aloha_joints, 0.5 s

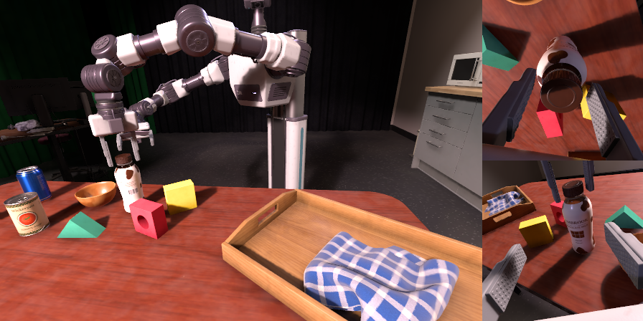R joints 65 45 -83 86 -15 32 -120, 596 -49 168, 20 95 -23, 98 -21 0, 95. L joints 106 -3 -138 45 -63 44 -128, 659 99 161, 0 0 -100, -100 1 0, 60. Torso joints 661. Camera 719 794 373, -52 -77 -35, -82 58 -5
[1.845, -0.055, -2.406, 0.790, -1.096, 0.773, -2.231, 0.58, 1.141, 0.781, -1.455, 1.508, -0.263, 0.553, -2.087, 0.92, 0.661]

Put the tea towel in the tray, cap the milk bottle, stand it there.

[1.842, -0.060, -2.417, 0.776, -1.092, 0.784, -2.236, 0.58, 1.141, 0.781, -1.455, 1.509, -0.263, 0.552, -2.087, 0.92, 0.661]
